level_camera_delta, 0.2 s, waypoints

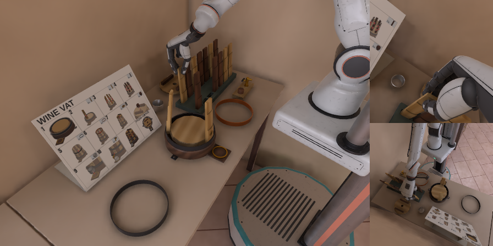R -22 579 974, 4 100 -4, -82 6 56, 5, tips 21 52 177, 34 78 178, 9 80 178, -14 57 91, -30 55 82. Camera 1533, 0 68 73, 100 0 0

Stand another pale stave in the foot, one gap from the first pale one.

R500499500500500500495t504536484i496481492m499484492r500500496l501501496
